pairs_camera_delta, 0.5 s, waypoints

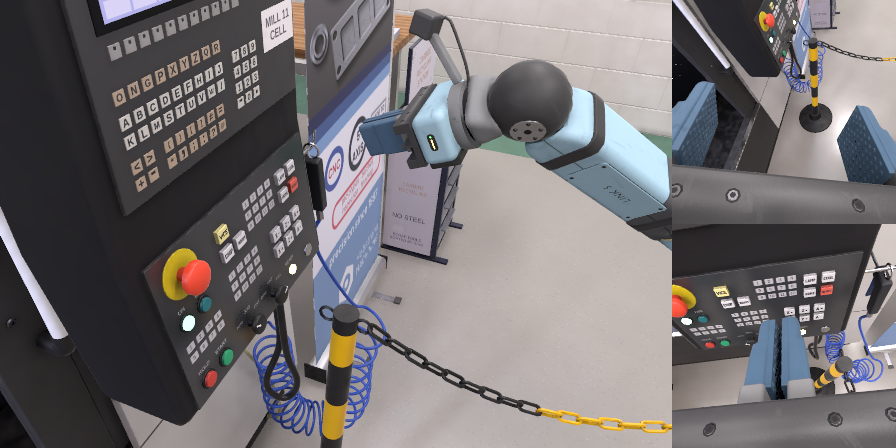R 47 -102 612, -81 9 58, 42 -60 68, 3. L -132 179 48, 7 -31 95, 90 43 8, 94. Camera 1683, 0 -80 -59

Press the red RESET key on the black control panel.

R: position x=-45 y=-2 z=+16 rotation rx=-3.3 ry=+9.2 rz=+5.4 grip=+3 | L: position x=-1 y=+0 z=+1 rotation rx=+0.0 ry=+0.1 rz=+0.0
